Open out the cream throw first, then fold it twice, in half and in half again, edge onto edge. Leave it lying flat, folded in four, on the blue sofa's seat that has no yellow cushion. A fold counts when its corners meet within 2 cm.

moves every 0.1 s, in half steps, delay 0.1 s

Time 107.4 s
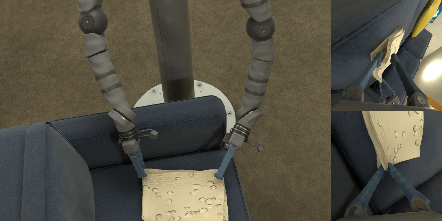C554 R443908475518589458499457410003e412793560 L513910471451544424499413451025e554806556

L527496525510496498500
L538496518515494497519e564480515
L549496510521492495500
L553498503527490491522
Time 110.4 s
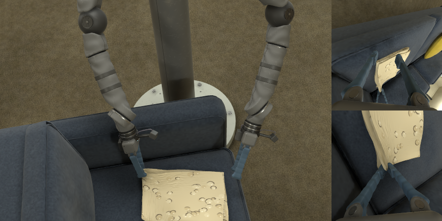C554 R443908475518589458499457410003e412793560 L529910475467573441499437423056e571804569

L554508530490506506500e546436416
L565512536485508508503e523456438
L556518540483510511500e497484462
L541526539483512511504
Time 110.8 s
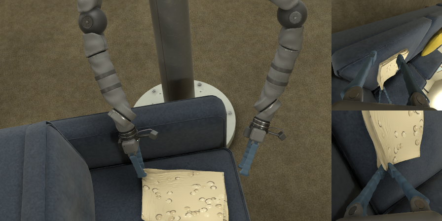C554 R443908475518589458499457410003e412793560 L537912479463568437499432427065e579794556

L529534535483512511500
L517538532486512511500
L509530522489510508500
hold
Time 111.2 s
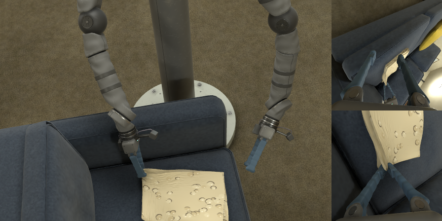C554 R443908475518589458499457410003e412793560 L542917484454559434499425434069e571798555

hold
hold
hold
hold
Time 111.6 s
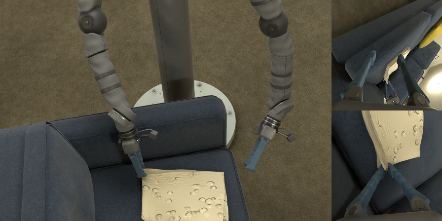C554 R443908475518589458499457410003e412793560 L542918485452558434499424435069e564802556

L497484494502496496509
L491464486505494494500
L483446480509492491518
L473438475511494488500
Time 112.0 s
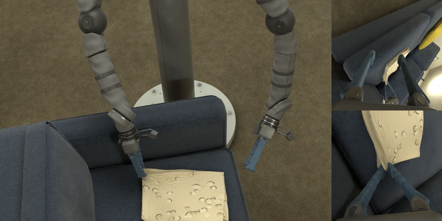C554 R443908475518589458499457410003e412793560 L542916484455560433499425434084e569800556

L465442475511494488508
L465454477509496491500
L466470483508498493500e520498526
L471480487505498494500e505508530
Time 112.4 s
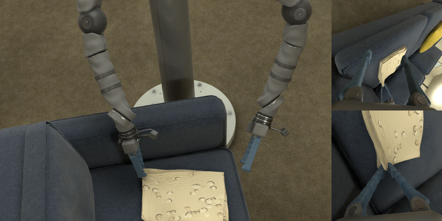C554 R443908475518589458499457410003e412793560 L537908480462566435497429430095e582793558

L471484487505498494500e498510521
L466486487505498494509e497502501
L456486481506496492500e494484454
L448490480508494488500
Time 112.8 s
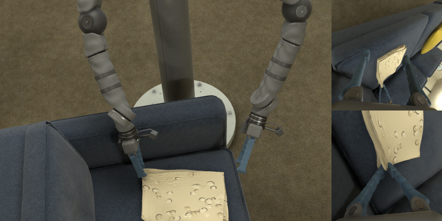C554 R443908475518589458499457410003e412793560 L533905478465569437495431427104e583794562

L444494478510492485508
L441500479514492482500e458460386
L439504478514492482500e442464386
L441510479513494484500e433474400
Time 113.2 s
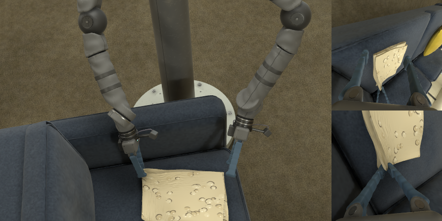C554 R443908475518589458499457410003e412793560 L523904474472574439494435424112e580789549

L449518481e430486423
L455526483e431500446
L463526485502498496500e437508465
L474520489
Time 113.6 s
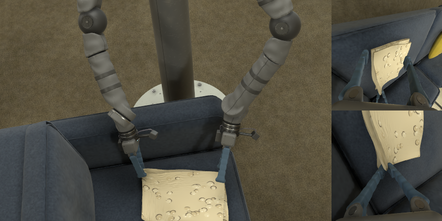C554 R443908475518589458499457410003e412793560 L514907471478578442492439421112e569786535

hold
hold
hold
hold
